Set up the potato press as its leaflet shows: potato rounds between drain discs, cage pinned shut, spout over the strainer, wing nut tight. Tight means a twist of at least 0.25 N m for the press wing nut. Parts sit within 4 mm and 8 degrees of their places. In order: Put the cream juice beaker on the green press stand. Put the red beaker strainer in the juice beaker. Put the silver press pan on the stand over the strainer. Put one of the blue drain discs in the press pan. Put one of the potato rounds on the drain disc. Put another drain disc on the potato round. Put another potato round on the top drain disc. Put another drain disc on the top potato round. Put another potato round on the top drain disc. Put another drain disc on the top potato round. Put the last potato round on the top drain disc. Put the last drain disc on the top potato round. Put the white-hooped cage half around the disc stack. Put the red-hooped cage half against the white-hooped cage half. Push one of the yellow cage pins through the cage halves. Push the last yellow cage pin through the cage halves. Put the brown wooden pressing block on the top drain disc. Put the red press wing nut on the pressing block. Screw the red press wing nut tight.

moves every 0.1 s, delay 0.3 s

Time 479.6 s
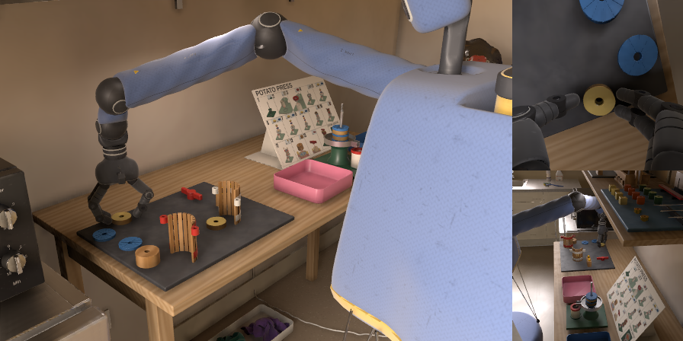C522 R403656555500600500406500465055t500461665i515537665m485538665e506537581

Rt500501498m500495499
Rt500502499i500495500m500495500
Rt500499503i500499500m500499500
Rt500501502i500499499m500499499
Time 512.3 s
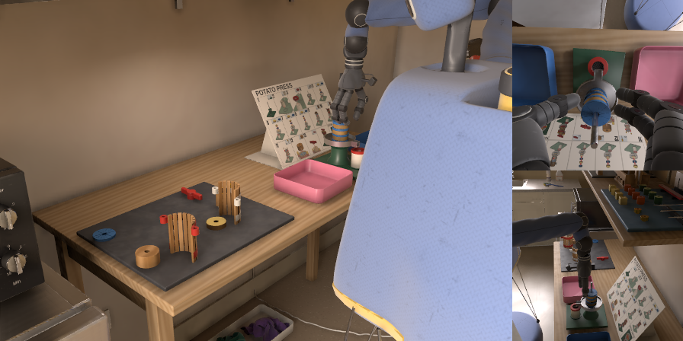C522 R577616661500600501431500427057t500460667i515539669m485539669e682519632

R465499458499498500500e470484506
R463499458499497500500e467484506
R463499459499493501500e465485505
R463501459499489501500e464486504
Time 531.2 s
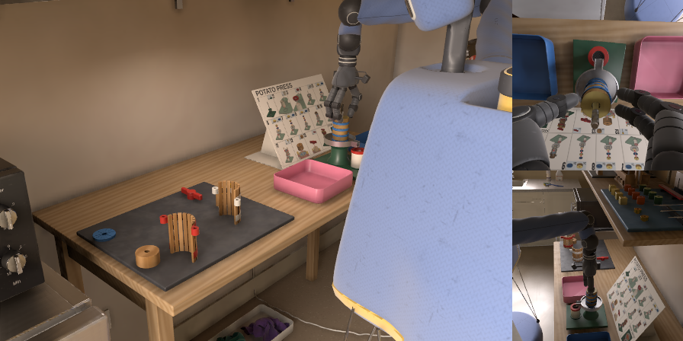C522 R572615666500600501431500428060t500458667i515540669m485541669e675517634

R481497455499497499500e490492501
R472499456e480488503
R466498458499498500500e473485505
R465500460499497500500e470486505
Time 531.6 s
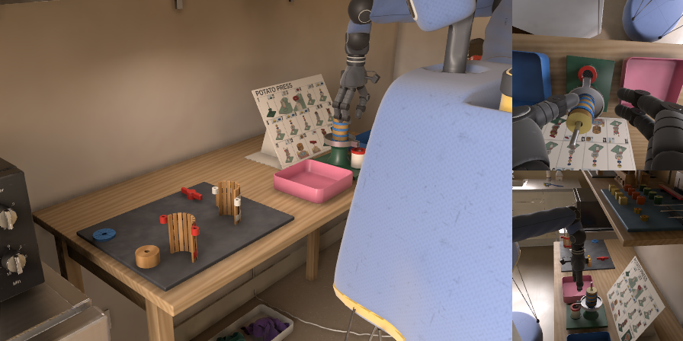C522 R575613650500600501434501425060t500458667i515540669m485541669e681516631

R464501461499494501500e467486505
R462503462499492501500e464488506
R460504464499490501500e460488506
R459505467499488501500e458490505
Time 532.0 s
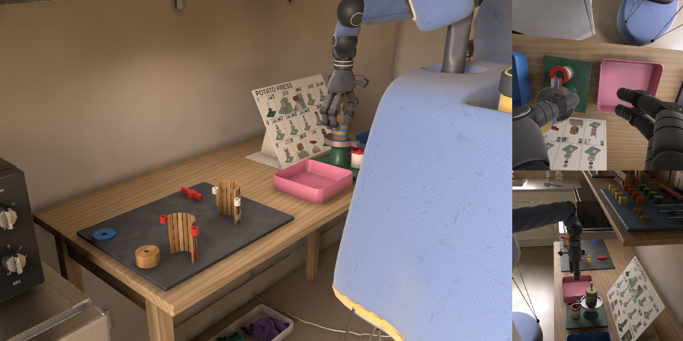C522 R561613633501600501436501423060t500458667i515540669m485541669e669509632

R458505469499487501500e456491504
R457504469499487501500e453492503
R456504469499487501500e451492502
R455504468500488501500e450493500
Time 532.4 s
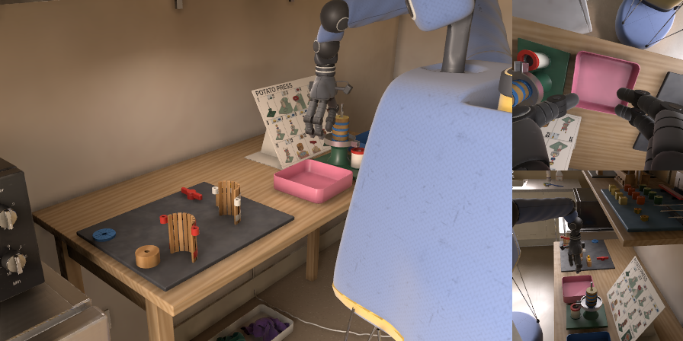C522 R545615619501600501449501414060t500458667i515540669m485541669e652502633

R454505468500488501500e449496499
R454505469499487501500e449497497
R455504471499487501500e451497496
R456503471499487501500e452498494
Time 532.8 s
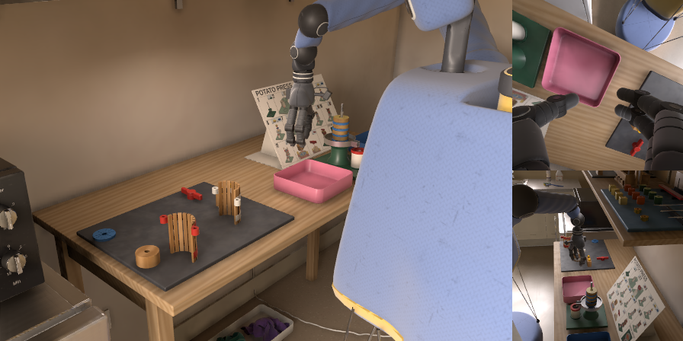C522 R528617607501600501465501406060t500458667i515540669m485541669e630497633

R456504470500488501500e451500493
R456505469500488501500e450501491
R456506469500488501500e451502490
R457506470499487501500e453502488
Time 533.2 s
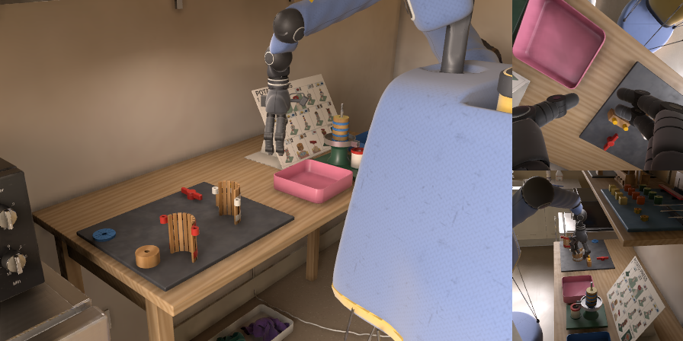C522 R509619595501600500482500402060t500458667i515540669m485541669e608494630

R459505470500487501500e456502486
R460504470500488501500e456503484
R459504469500488501500e456504483
R457504469500488501500e455505481
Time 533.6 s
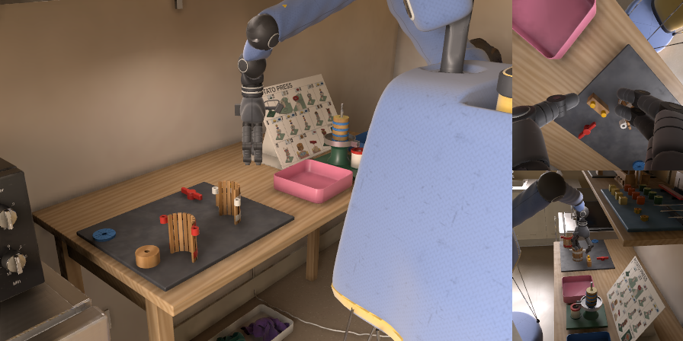C522 R491622583501600500500500400060t500458667i515540669m485541669e586494624

R455507470500487501500e454507479
R455509473500486501500e456508478
R455511475500486501500e457509477
R456512476500486501500e458511476
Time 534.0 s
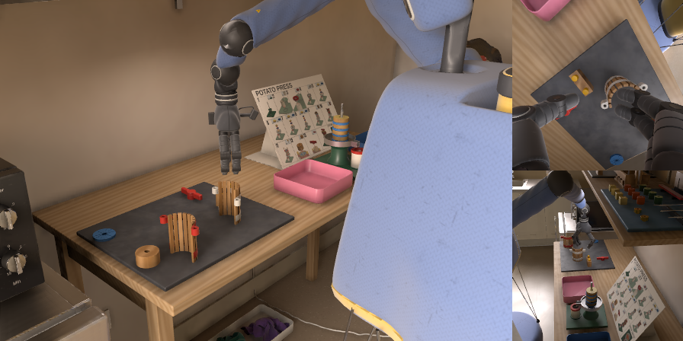C522 R474625570501600500518500402060t500458667i515540669m485541669e567494615

R457512476500486501500e460511475
R457511476500486501500e461511473
R456510476500486501500e461512472
R455510476500486501500e462513470
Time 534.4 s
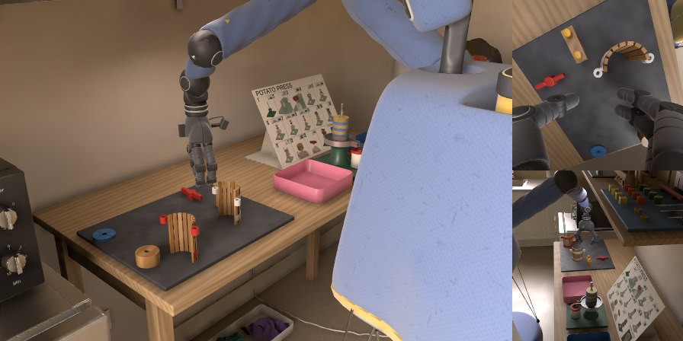C522 R456630560501600500538500407060t500458667i515540669m485541669e548497605

R455511477500486501500e462514468
R454512477500486501500e463516466
R454512478500489501500e464518466
R453513478500492501500e464521465
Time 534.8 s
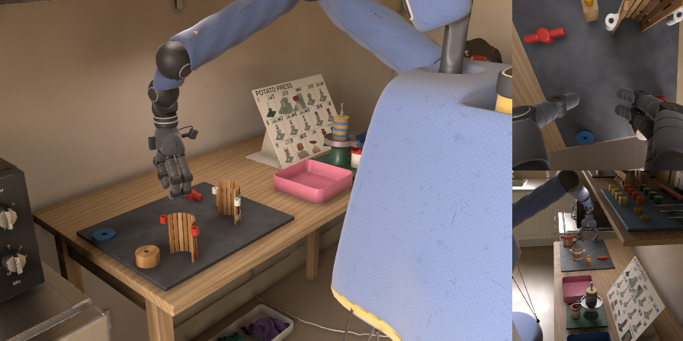C522 R437634550501600500556499417060t500458667i515540669m485541669e532501592

R454514479501494501500e465524464
R455515480501495502500e467531469
R458514482500496502500e470536475
R463512485500497501500e472538479
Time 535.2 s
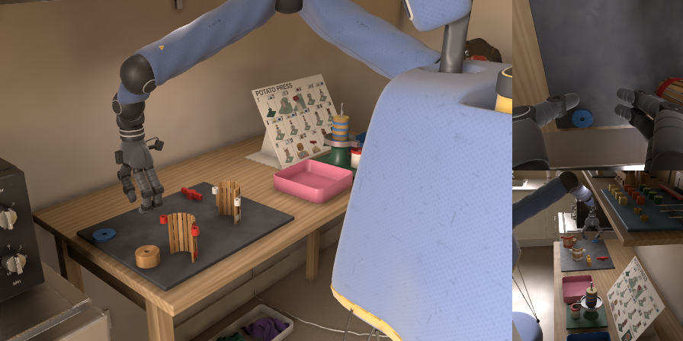C522 R418640541502600500568498426060t500458667i515540669m485541669e517508576

R472509489e478535485
R480508492e483532491
R490505497e491521497
Re497510500
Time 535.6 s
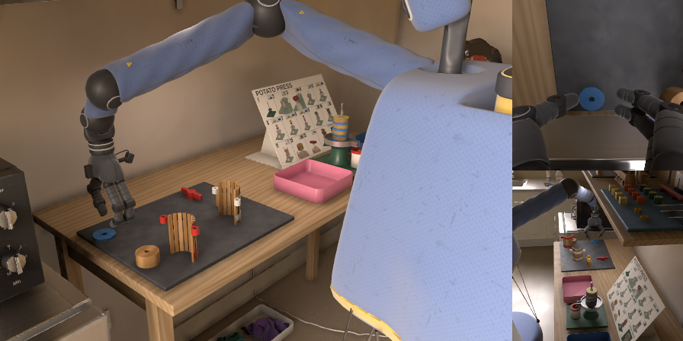C522 R401646534502600500572499430060t500458667i515540669m485541669e504521564

hold
R502498499
hold
hold
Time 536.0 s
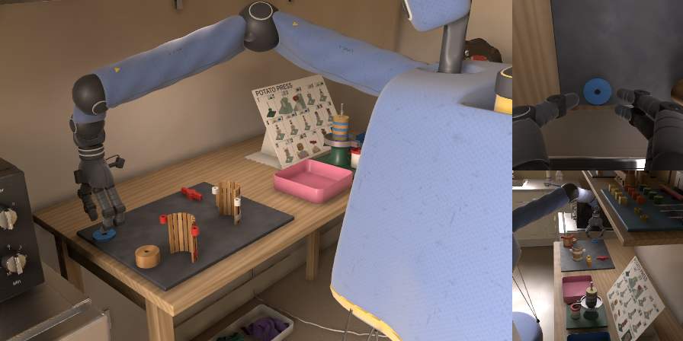C522 R397648533501600500572499430060t500458667i515540669m485541669e500529561

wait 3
R502499501
R503499502
hold
hold
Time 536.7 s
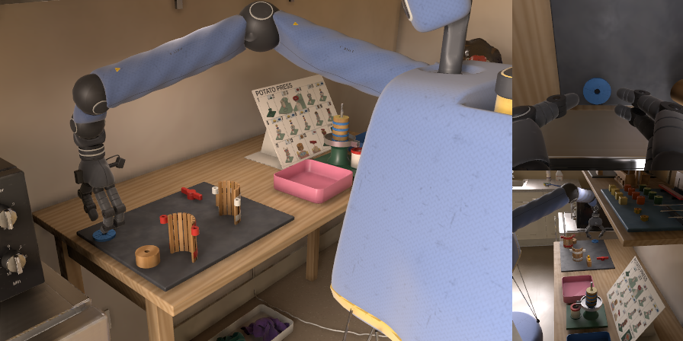C522 R397648533501600500572499430060t500458667i515540669m485541669e500529561

hold
R500500499
R500502499
R501505499
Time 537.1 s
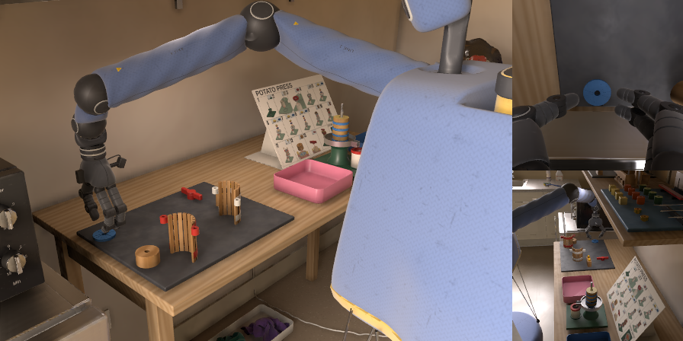C522 R397648533501600500572499430060t500458667i515540669m485541669e500529562

R501507500500500501500
R500509500
R500510500
R501510500
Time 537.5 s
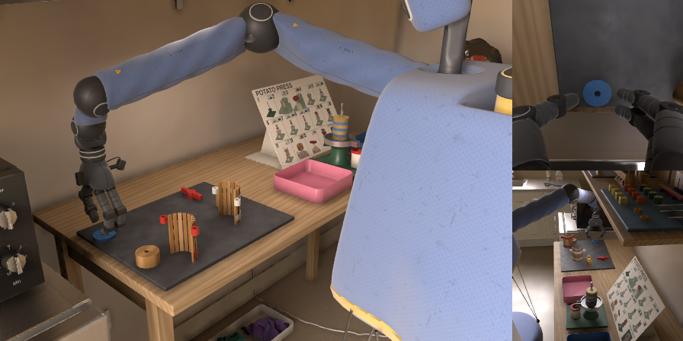C522 R397650533501600500572499430060t500458667i515540669m485541669e500530562

R501509500
R501507500
R501504500
hold
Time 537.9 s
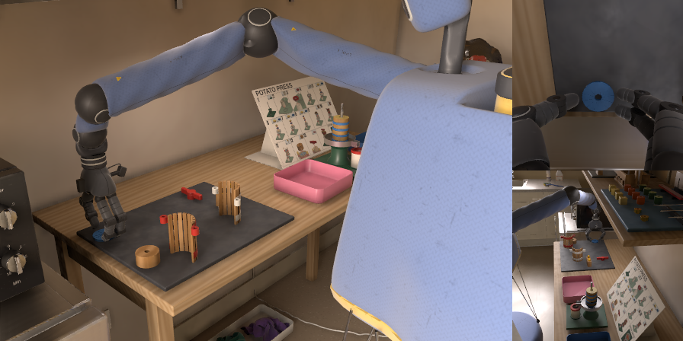C522 R397655533500600500572500430060t500458667i515540669m485541669e499533563

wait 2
R501503500t500504495i500495492m500495492
R502504500t500505494
Rt500504494i500496492m500495492
Rt500502497i500496497m500495497
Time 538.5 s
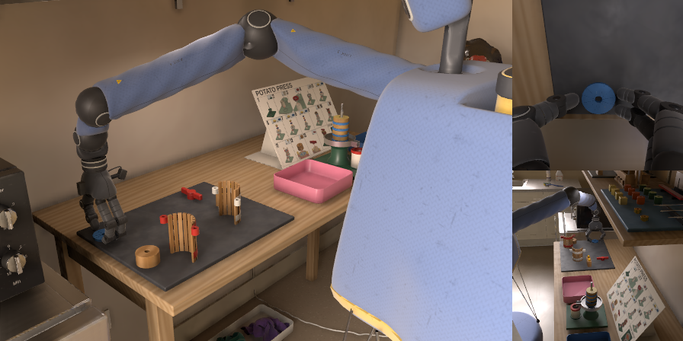C522 R397656533500600500572500430060t500458667i515540669m485541669e499534563

R501499499t500501498i500495499m500495499
Rt500502498m500500499
Rt500498504i500499500m500501500
Rt500501503i500499499m500499499
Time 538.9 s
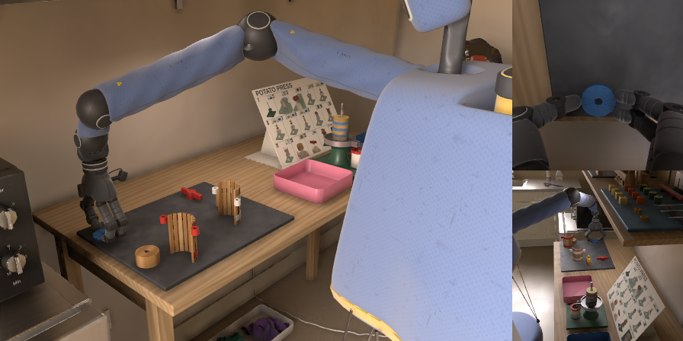C522 R397657534500600500572500430050t500463660i515535660m485534660e498535563

Rt500502503i500497499m500497500
Rt500504500
Rt500505498i500496499m500496500
Rt500505497i500495498m500495499
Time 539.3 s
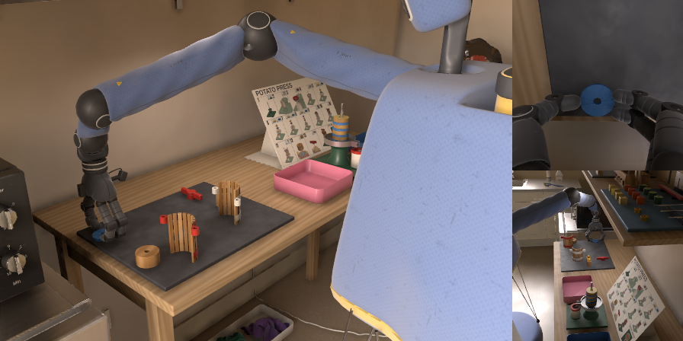C522 R397657533500600500572500430049t500462662i515532661m485533660e498535563

Rt500506497
Rm500494498
R501499500
R501497500
R501495499
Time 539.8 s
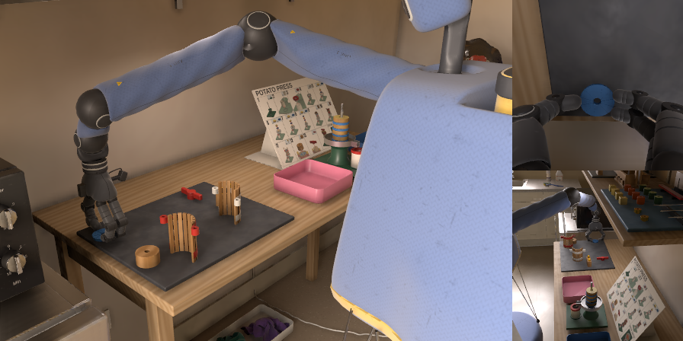C522 R397657533500600500572500430047t500463661i515532661m485533660e498535563

R501492499
R501489499
R501488500
R501489500
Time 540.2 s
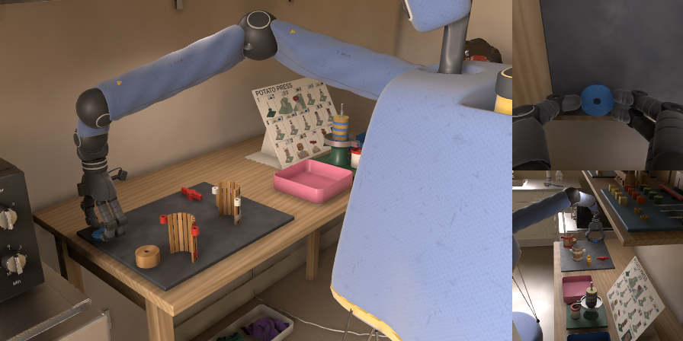C522 R397657533500600500572500430047t500463661i515532660m485532660e499535563

R501490501
R501489501
R501491500
R500493500
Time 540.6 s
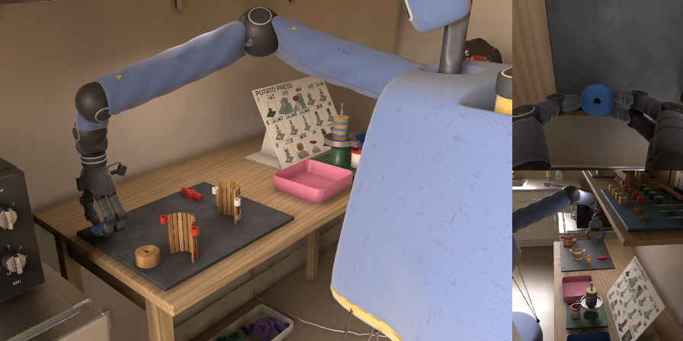C522 R397653533500600500572500430047t500463661i515532660m485532660e499532563

hold
R501498500
hold
hold
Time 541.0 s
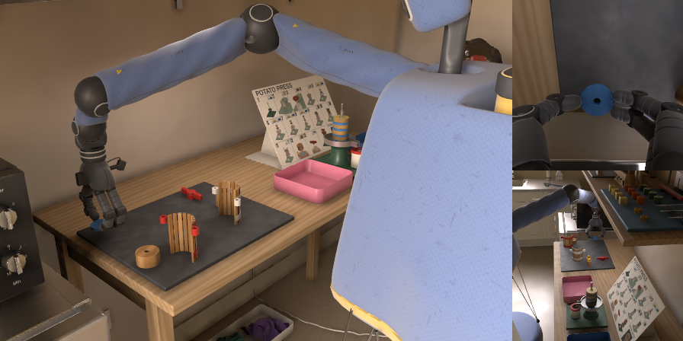C522 R396650534500600500572500430047t500463661i515532660m485532660e500531563

R509495502500501500500
R518491505500502500500
R528487508500504500500
R535484509500505500500
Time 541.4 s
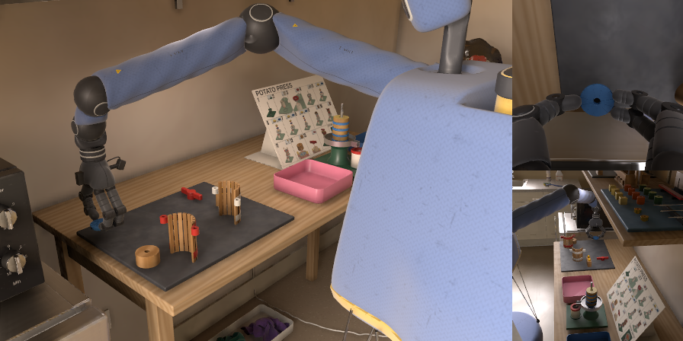C522 R397649534500600500571500430047t500463661i515532660m485532660e500531563

R542481511500506500500
R546479512500506500500e530479537
R547478513500506499500
R547478515499508499500
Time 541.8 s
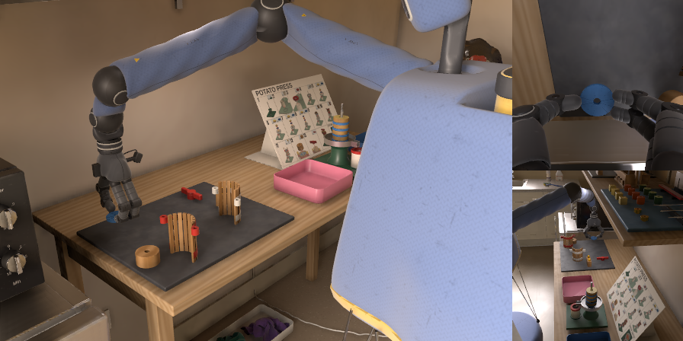C522 R408644537499600500567501426047t500463661i515532660m485532660e506525573

R547481518499510499500
R548484521500513499500t500506497i500496499
R547486521500514498500e535491534
R547485520499514498500e536491532
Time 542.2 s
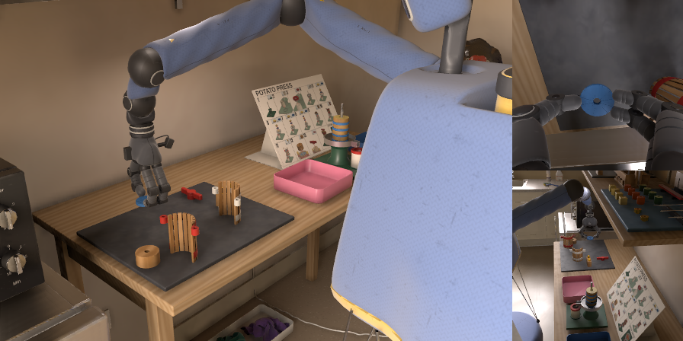C522 R427636543499600500559501419047t500463661i515532660m485532660e520516589

R546484519499514499500e537492531
R547484519500514499500
R546484519500514499500
R545484519500514498500e540485519
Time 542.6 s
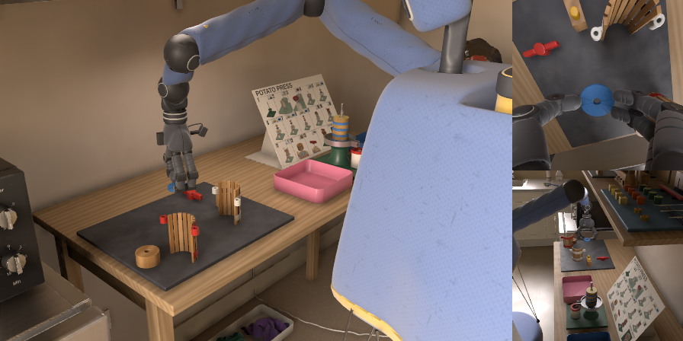C522 R447630552499600500543501410047t500463661i515532660m485532660e535512604

R544485521500514498500e543476513
R544486523500514499500e545481515
R543488527500513499500e546492522
R541490530499513499500e546499523
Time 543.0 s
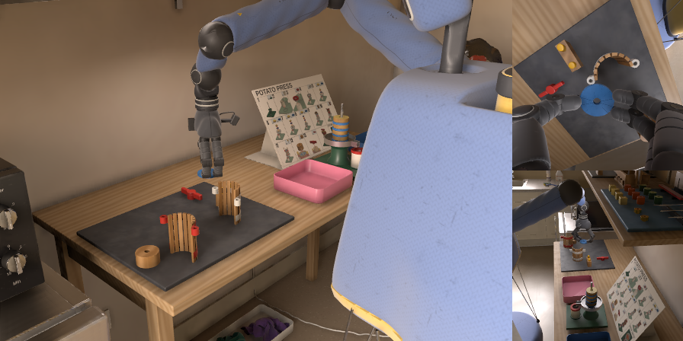C522 R466624561499600500524501403047t500463661i515532660m485532660e553507616

R539491531500512499500e546500521
R539490532500512499500e548501520
R539490533500512499500e549502519
R538490534500512499500e550492510
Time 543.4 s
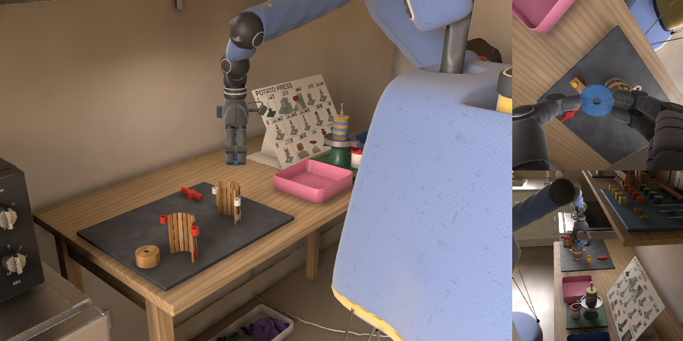C522 R483620573499600500505500400047t500463661i515532660m485532660e573502624

R538489533501512500500e550484502
R538487531501513500500e551488503
R539488529500512500500e550499508
R541491530500512499500e551506509
